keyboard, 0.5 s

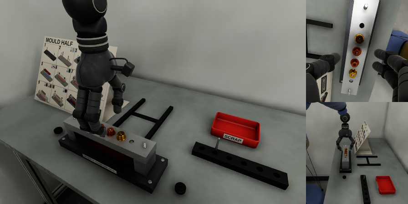R -122 278 362, 1 100 0, -37 0 -93, 71, tips 0 -47 177, 15 46 178, -15 46 178. Base. Camera 435, 0 54 84, 100 1 0

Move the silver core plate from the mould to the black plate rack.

> a13 w8 e5
